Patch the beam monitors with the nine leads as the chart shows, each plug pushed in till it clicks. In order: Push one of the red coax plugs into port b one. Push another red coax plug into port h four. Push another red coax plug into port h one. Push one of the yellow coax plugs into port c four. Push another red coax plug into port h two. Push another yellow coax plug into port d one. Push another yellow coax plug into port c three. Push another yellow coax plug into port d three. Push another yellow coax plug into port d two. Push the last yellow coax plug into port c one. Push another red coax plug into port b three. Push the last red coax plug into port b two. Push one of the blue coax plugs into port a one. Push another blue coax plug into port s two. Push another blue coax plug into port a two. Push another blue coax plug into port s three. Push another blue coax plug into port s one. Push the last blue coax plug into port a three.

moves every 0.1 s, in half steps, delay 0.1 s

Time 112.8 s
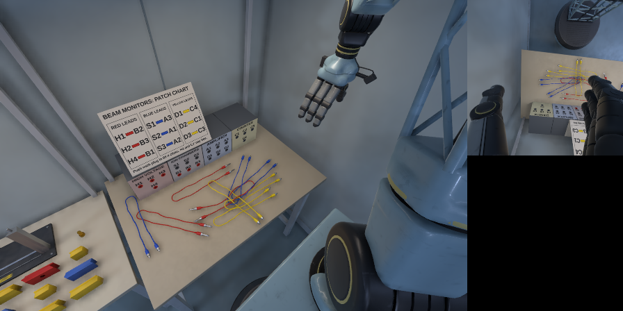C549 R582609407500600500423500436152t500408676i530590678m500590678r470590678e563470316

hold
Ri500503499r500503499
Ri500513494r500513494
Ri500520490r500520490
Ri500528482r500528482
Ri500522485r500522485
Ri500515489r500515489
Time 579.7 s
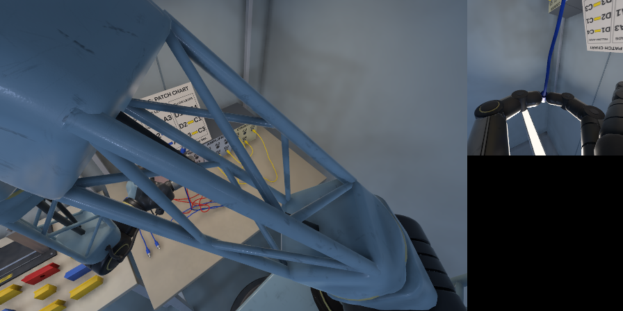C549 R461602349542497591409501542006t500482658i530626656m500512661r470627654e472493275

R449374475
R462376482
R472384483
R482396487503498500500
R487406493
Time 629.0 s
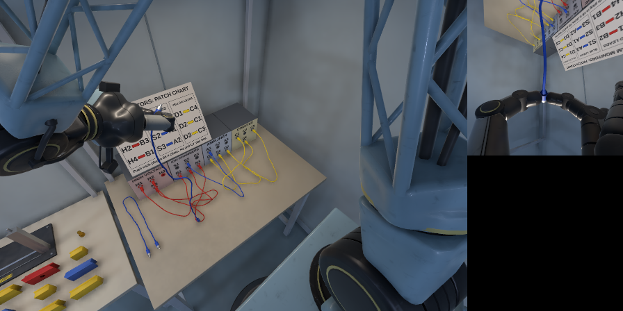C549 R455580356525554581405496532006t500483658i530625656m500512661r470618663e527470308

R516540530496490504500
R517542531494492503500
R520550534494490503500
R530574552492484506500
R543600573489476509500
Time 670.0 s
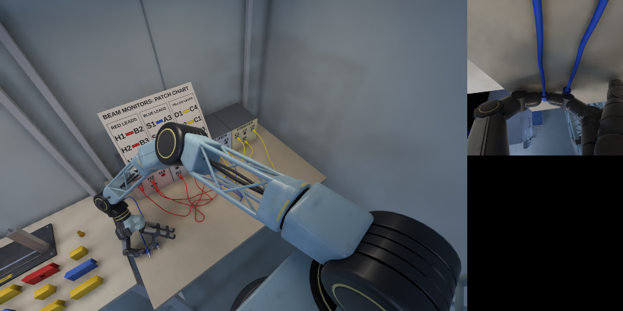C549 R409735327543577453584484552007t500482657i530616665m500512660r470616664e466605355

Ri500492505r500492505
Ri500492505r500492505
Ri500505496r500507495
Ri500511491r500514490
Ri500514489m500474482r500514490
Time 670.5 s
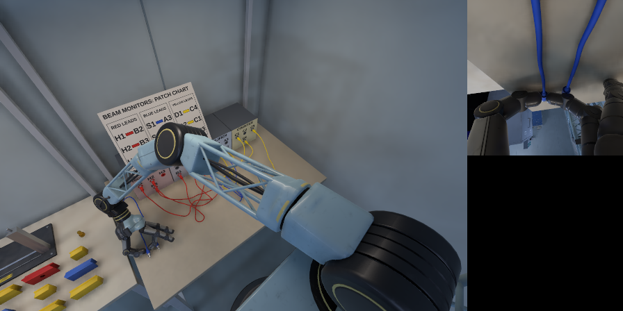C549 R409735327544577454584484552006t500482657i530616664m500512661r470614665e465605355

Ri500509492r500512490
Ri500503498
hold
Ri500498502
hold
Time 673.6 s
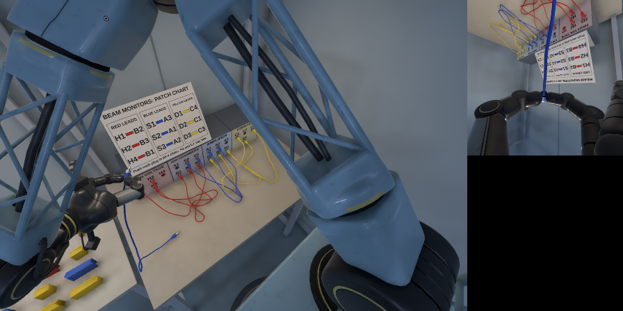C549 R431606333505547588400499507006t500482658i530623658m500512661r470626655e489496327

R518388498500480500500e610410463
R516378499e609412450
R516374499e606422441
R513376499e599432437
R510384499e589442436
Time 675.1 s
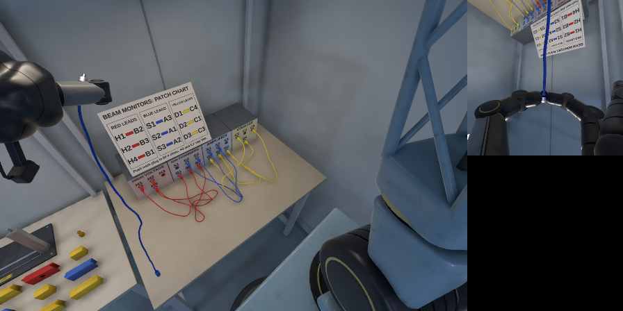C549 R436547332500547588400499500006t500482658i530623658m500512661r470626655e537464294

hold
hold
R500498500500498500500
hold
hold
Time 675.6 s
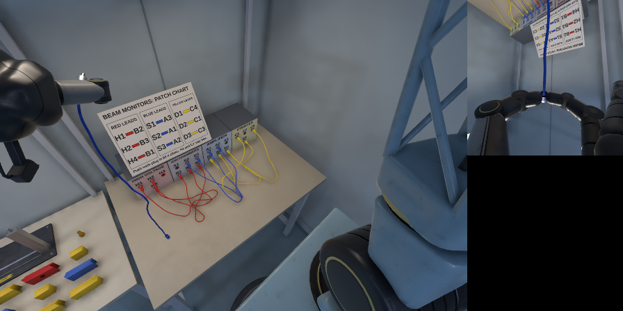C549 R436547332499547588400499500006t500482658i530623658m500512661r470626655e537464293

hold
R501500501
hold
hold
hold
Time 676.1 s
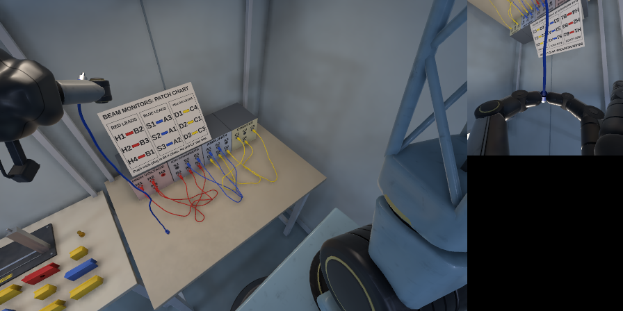C549 R436547332499547588400499500006t500482658i530623658m500512661r470626655e538464293

hold
R500500500
hold
hold
hold
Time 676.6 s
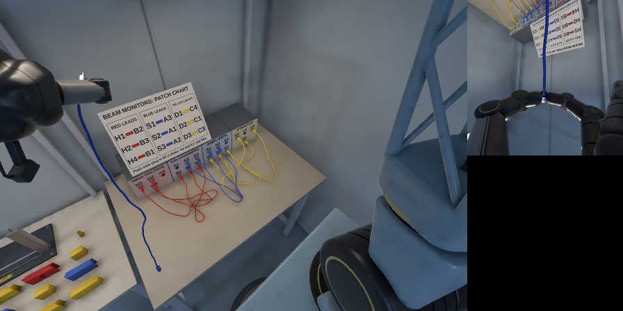C549 R436547332499547588400499500006t500482658i530623658m500512661r470626655e538464293

hold
hold
hold
R504518513
R506536525497500500500
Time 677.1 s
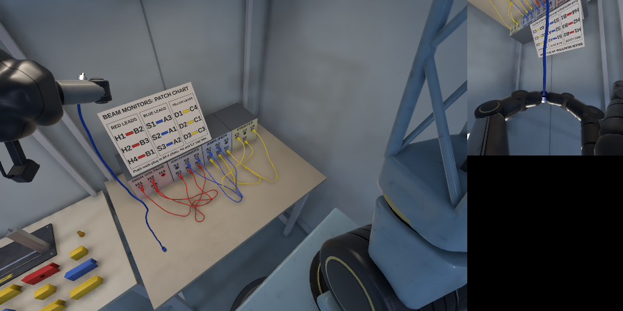C549 R436548333499547588400499500006t500482658i530623658m500512661r470626655e537464294

R507544532
R507540530496498499500
R507536524
R506534523497498500500
R503536525497498500500
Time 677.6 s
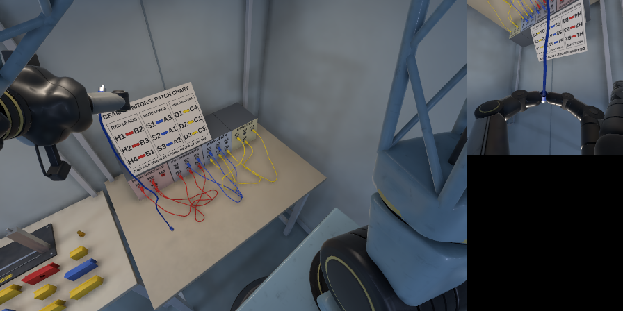C549 R438560341498549587400499499006t500482658i530623658m500512661r470626655e535466300

R503534528497498500500e496508530
R504536527496496499500e497510531
R506540528496496499500
R506542531494496500500
R506544531496496501500
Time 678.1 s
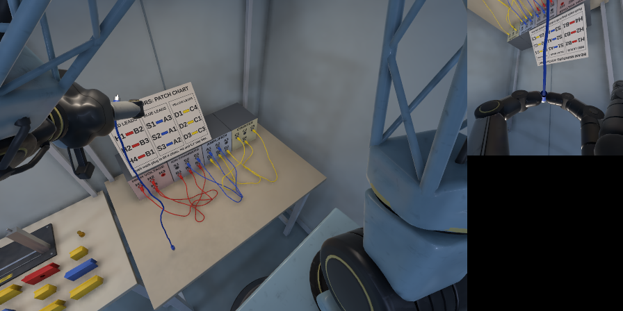C549 R438569348496552585400500496006t500482658i530623658m500512661r470626655e534468308

R506544531496496501500
R507544530496494499500
R506542531496494499500
R506540531496494499500
R506542531494494500500
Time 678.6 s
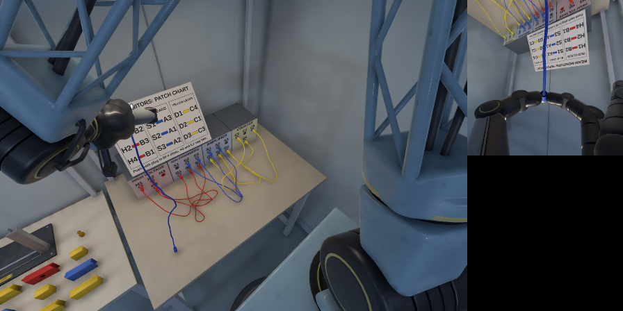C549 R440580355493555584400500492006t500482658i530623658m500512661r470626655e533471316

R507540530494494500500e503514537
R507540530494494500500
R510546535496494499500
R512576557491490497500
R513606575487486496500e505548592
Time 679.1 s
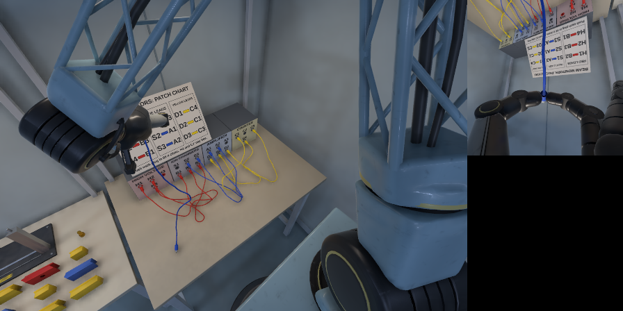C549 R442592364490559580401501486006t500482658i530623658m500511661r470626655e534476326

R515628590484482496500e509564610
R516636589484480496500e513574614
R513638581484478496500e513582612
R510640569486478494500e512590610
R509644559486478494500e506600605
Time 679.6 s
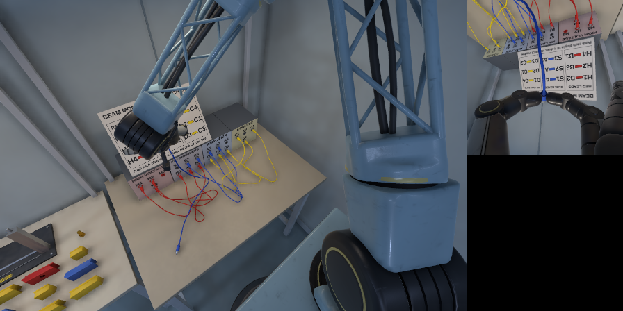C549 R444626385481569570405503470006t500482658i530623658m500511661r470626655e535495355

R509650548489480494500e502606600
R507652532489480494500e498614593
R504654521490480496500e493620586
R504652516491482497500e493622578
R503652511494482497500e485622567
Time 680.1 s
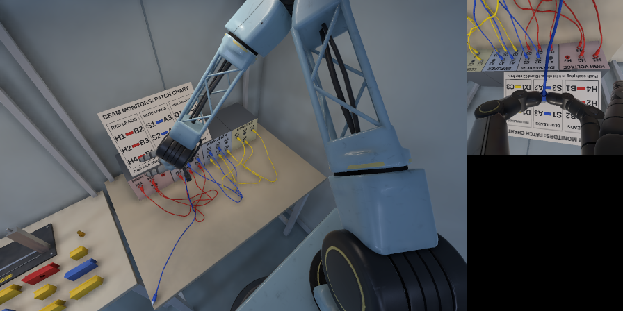C549 R446669394474577558412505454006t500482658i530623658m500511661r470626655e533524377

R501650510496484499500e451596538
R497648511499484499500e411570510
R492642520500486500500e414578508
R489640528500488500500e449606523
R480612545499492501500e478600526
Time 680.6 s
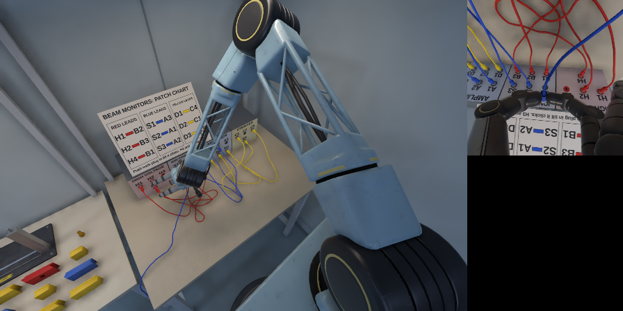C549 R444702398468578554417505444006t500482658i530623658m500511661r470626655e518548384

R465572558e479570513
R456534553e484536504
R465518541500498500500e486520500
R482506530e494508500
hold
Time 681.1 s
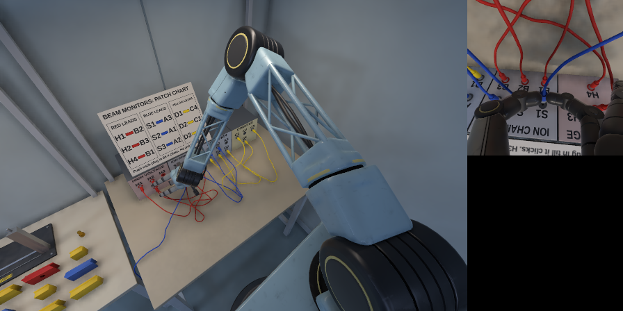C549 R437713410467578553419505442006t500482658i530623658m500511661r470626655e514558386

hold
hold
hold
hold
hold
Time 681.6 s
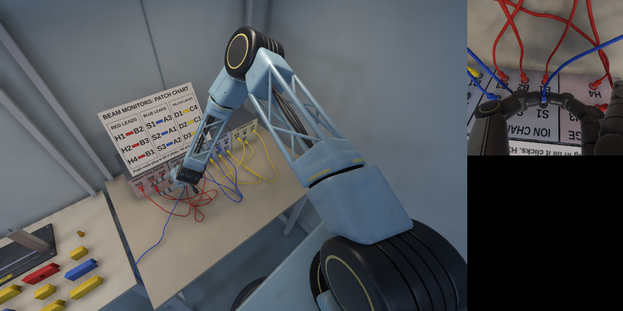C549 R436713410466578553419505442006t500482658i530623658m500511661r470626655e514558386

hold
R500500500500502500500
hold
hold
hold
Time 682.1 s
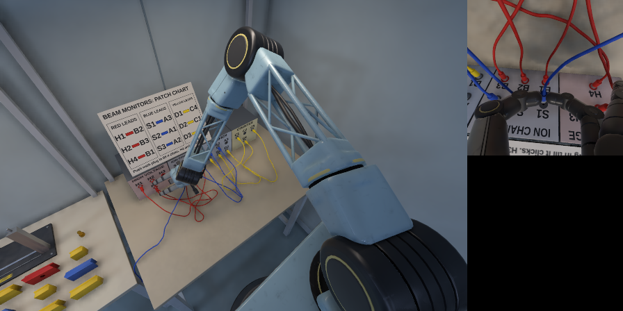C549 R436713410467578553419505442006t500482658i530623658m500511661r470626655e514558386

hold
hold
hold
R496498504
R493498507
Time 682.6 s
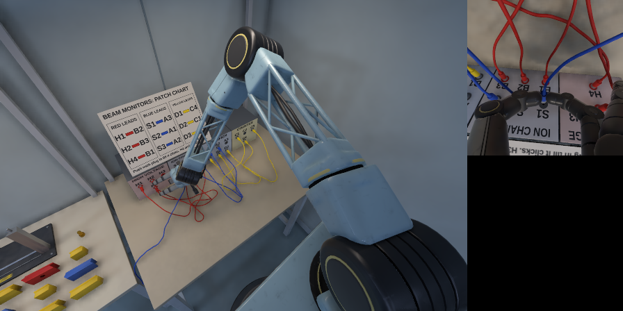C549 R436713410467578553419505442006t500482658i530623659m500511661r470626655e514558385

R490498510
R492500509
R492498509
R493498510
R493498510
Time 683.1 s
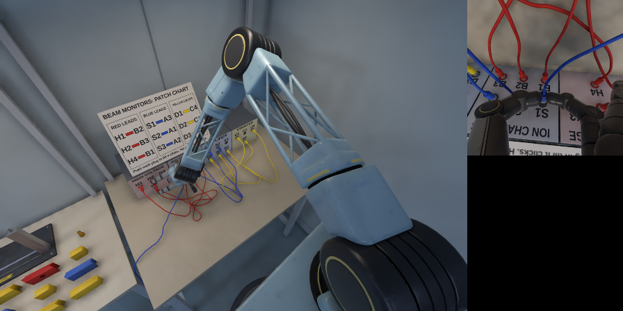C549 R434713412467578553419505442006t500482658i530622659m500511661r470626655e512558385

R493498510
R492498509
R493498510e501504501
R494498509e506504503
R494498509
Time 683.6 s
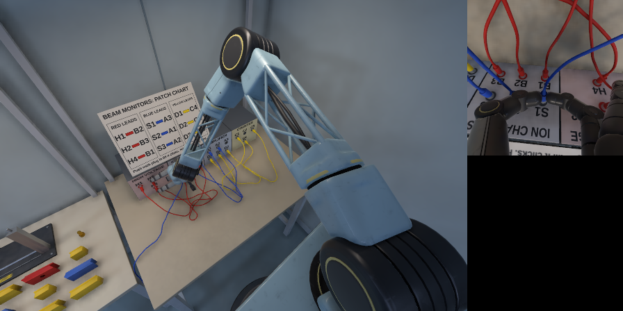C549 R433713414467578553419505442006t500482658i530622659m500511661r470626655e512558385

R493494507
R493490507
R493488510
R493490510
R490492513
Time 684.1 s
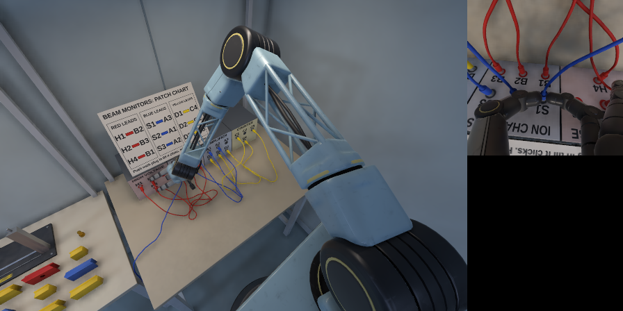C549 R432711415467578553419505442006t500482658i530622660m500511661r470626655e511557384

R489494514
R487494516
R486496517
R485496518i500503498
R499500501500500500500r500499501
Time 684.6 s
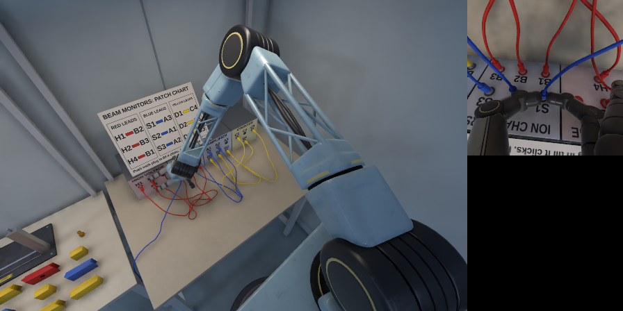C549 R431711416466578553420506440006t500482658i530622659m500511661r470627655e510557384

R501498499499504501500
Ri500502498r500498502
hold
R500498500r500498501
hold
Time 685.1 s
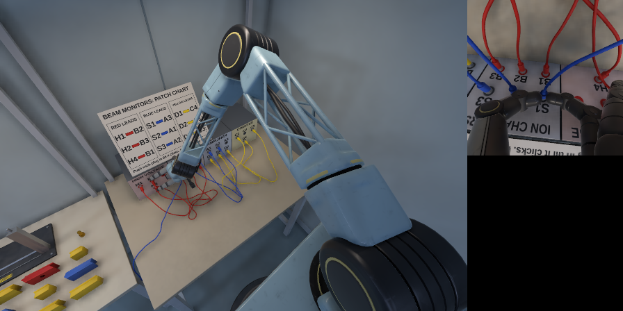C549 R431711416466578553420506440006t500482658i530621660m500511661r470626655e510556384

hold
hold
hold
hold
hold
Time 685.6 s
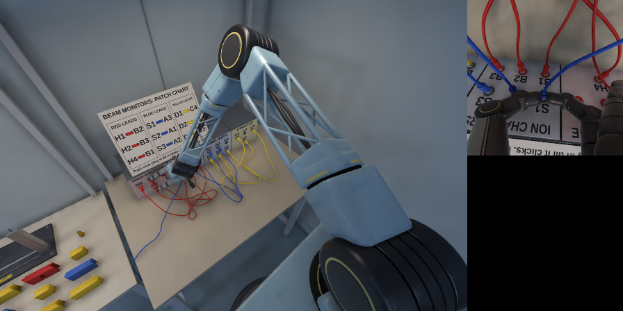C549 R431711416466578553420506440006t500482658i530621660m500511661r470626655e510556384

Rt500503500i500504496m500495496
R501496499t500499500i500505495m500507499r500498502
R501498499t500497500i500506494m500510498r500498503
Rt500496499i500507493m500511498
R500500500500504503500t500497500i500508492m500505500r500497503
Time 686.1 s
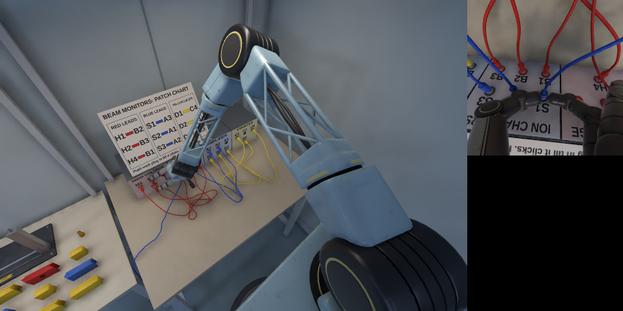C549 R432711416467578553420506441017t500480658i530622660m500520659r470626656e510556384

Rt500499500i500507492m500500501
Ri500507492m500498501r500498502
Ri500507491r500497502
Ri500507491r500497503
Ri500508490
R501498499i500508490
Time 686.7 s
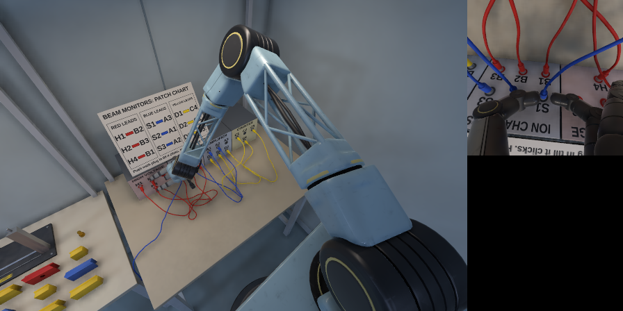C549 R432711415466577554419506441017t500479658i530623658m500519660r470625656e511557384

R513492484i500508489r500498502
R524482465i500509488r500499501e520480503
R534460438496498501500i500510487e531458500
R534448418493488501500i500506492e540442497
R508456404483466503500i500499501r500501499e551446500
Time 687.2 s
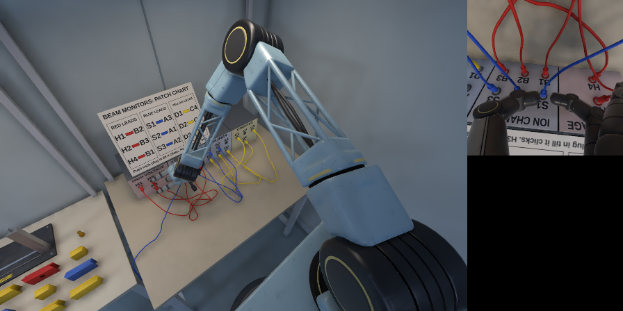C549 R437706407465578552420505440017t500479658i530629653m500519660r470624658e516549384

R478478394473444504500i500496504e559468508
R464494403466434503500e564490515
R463502415465434502500i500500499
R463502424466434497500i500502498
R461500425470430493500r500502498
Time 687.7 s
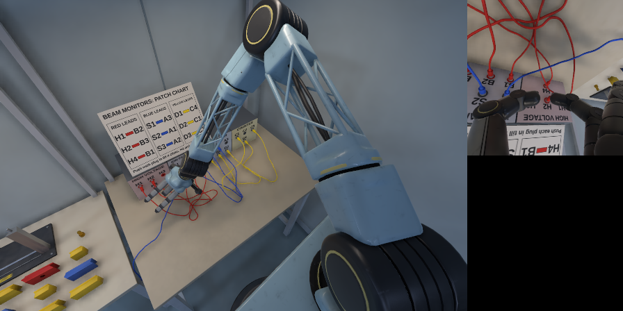C549 R430702382448585512456486411017t500479658i530622659m500519660r470623658e525544385

R460498424476426487500i500503497
R459498420486422483500i500503497e404486461
R457498415497422480500i500503497e391488451
R456500414508422480500i500504496e392492447
R457506413517426483500e394496443
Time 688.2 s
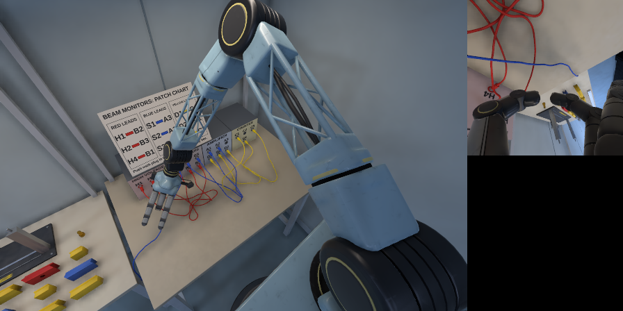C549 R420701362466590473515477404017t500479658i530622660m500519660r470623659e504541376

R459516408523428489500e396500440
R464528405525432491500i500503497e402510443
R468538412524440496500e409512441
R476540428518454498500
R484536448510470499500i500503497
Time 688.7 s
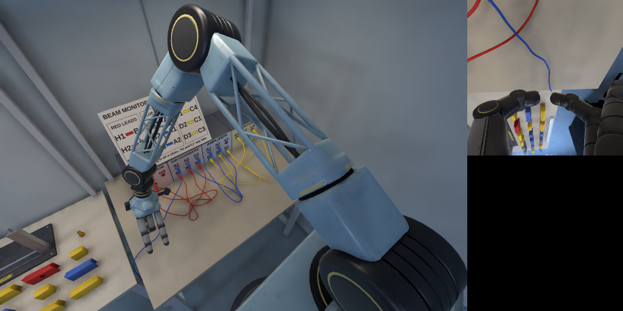C549 R411709338488597478568492427017t500479658i530621660m500519660r470623659e481544362

R491524469506482497500
R497512486
Ri500503497
hold
hold
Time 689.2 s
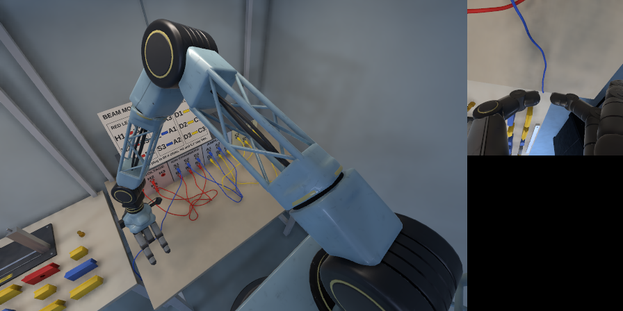C549 R410712334491598480573493432017t500479658i530619662m500519660r470623659e475546358

Ri500503497
hold
Ri500503497
Ri500503497
Ri500506494
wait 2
R494500492
R484502482500500497500
R474518469501500493500
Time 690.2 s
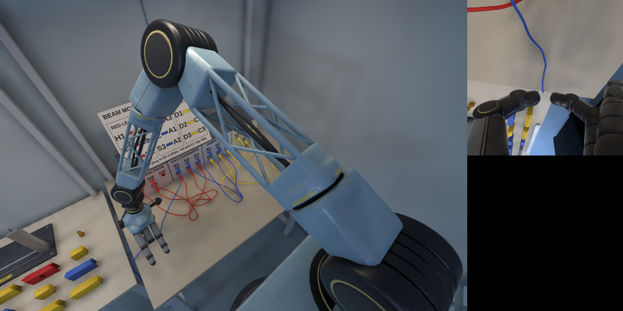C549 R409712332492598480573492432017t500479658i530619662m500519660r470623659e474546357

R469540461501502490500
R474566469501502487500
R486582486500502489500
R497582497
R503570500501500499500
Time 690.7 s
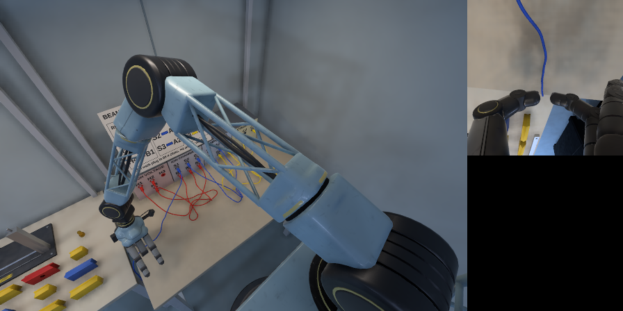C549 R404730326500598480571485431017t500479658i530619662m500519660r470623659e463562352

R501548499
R501534499
R501518501
hold
R500500500
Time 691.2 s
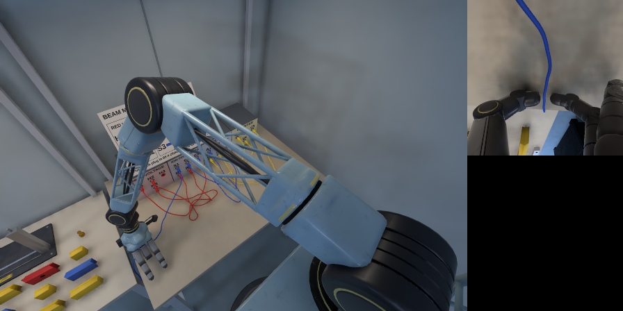C549 R404736326500598481572486432016t500480657i530619662m500519660r470623659e461568351

hold
hold
hold
R501502499t500499501
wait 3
R500504500
hold
Rt500498501
hold
Rt500498502
R501502499
Rt500499502m500499500r500502498
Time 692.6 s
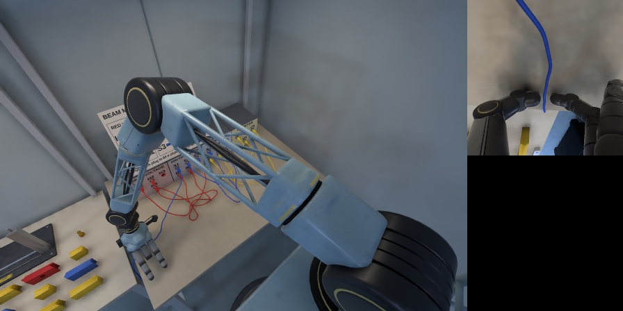C549 R404736326500598481572487431016t500480657i530619662m500519660r470623659e461568351

Rt500503501m500496500
Rt500504500m500495500
Rt500504500m500495500
Rt500503500m500495500
Rt500503500m500495500
Rt500503501m500495500
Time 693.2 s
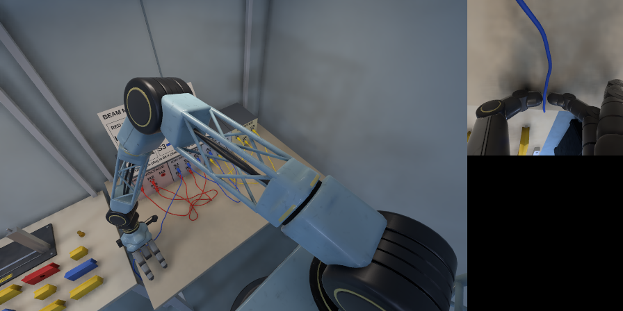C549 R404736326500598481572487432004t500485657i530619662m500512660r470622660e461568351

Rt500503501m500495500
Rt500503501m500495500
Rt500504500m500495500
Rt500504500m500495500
Rt500501500m500498499
